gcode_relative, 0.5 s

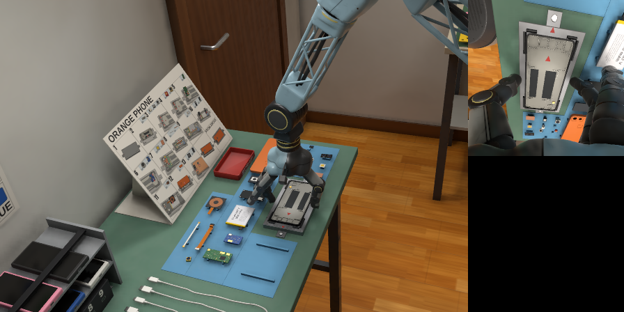R 689 -208 35, 0 0 -100, 100 6 0, 96, tips 0 -61 176, 30 109 170, 0 58 178, -30 107 170. Camera 310 883 1034, 36 -73 -59, -93 -36 -12

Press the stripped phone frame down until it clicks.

G91 G1 X1.0 Y0.3 Z9.5 A0.2 B-0.9 C0.0 S102.4
M100 (index) 0.0 8.1 -6.1
M100 (middle) 0.0 -2.0 0.2
M100 (ring) 0.0 7.4 -6.3
